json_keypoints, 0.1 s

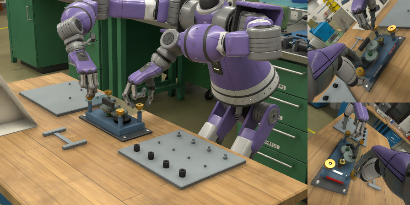R 555 -86 103, 1 1 -100, 13 99 1, 0, tips 17 47 122, 24 62 125, 7 60 126, -10 40 66. L 472 88 97, 1 0 -100, -91 42 0, 37, tips 15 -21 125, 24 -72 125, 6 -73 125, -10 -40 66. Base. Camera 1408 1311 662, -59 -73 -34, -78 63 1
{"right": {"points": [553.5, -86.9, 223.1, 553.2, -96.2, 103.0, 555.9, -76.3, 103.1], "thumb": [16.7, 46.5, 122.5], "index": [24.1, 62.1, 125.0], "middle": [6.8, 59.8, 126.5], "ring": [-10.2, 40.1, 66.1]}, "left": {"points": [471.1, 88.0, 216.6, 446.1, 100.1, 96.5, 497.4, 76.1, 96.8], "thumb": [14.8, -21.0, 124.6], "index": [23.9, -72.5, 125.5], "middle": [6.5, -72.8, 124.8], "ring": [-9.9, -40.0, 65.9]}, "base": [0.0, 0.0, 0.000]}

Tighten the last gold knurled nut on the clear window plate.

{"right": {"points": [554.1, -87.6, 212.1, 552.3, -97.5, 92.1, 556.7, -78.0, 92.1], "thumb": [16.7, 50.5, 120.4], "index": [23.1, 57.1, 124.0], "middle": [5.8, 49.8, 122.5], "ring": [-10.2, 40.1, 65.1]}, "left": {"points": [472.7, 88.1, 216.0, 447.5, 100.2, 95.9, 498.9, 76.3, 96.1], "thumb": [15.0, -21.1, 124.6], "index": [23.7, -73.2, 125.3], "middle": [6.5, -73.3, 124.9], "ring": [-9.9, -40.0, 65.3]}, "base": [0.1, 0.1, 0.000]}
